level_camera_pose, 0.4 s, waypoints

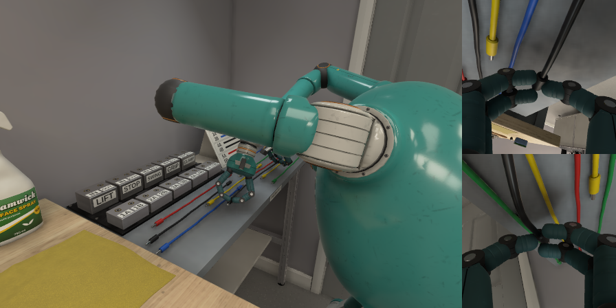R 208 367 974, 21 86 47, -62 -26 74, 1, tips 0 -10 129, 12 11 131, -12 6 130. L 10 386 675, -28 86 -42, 96 25 -13, 3, tips 0 11 129, 12 -10 131, -12 -9 130. Base. Camera 1262, 1 33 94, 100 -3 0
R552592493521586547438474574001t500500500i500500500m500500500 L502597419472586458596525487003t500500500i500500500m500500500 B500500500

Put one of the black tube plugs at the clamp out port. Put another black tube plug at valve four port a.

R552592493521586547438474574000t500511492i500481484m500505504 L503601419474587458597524491000t500489493i500511494m500506498
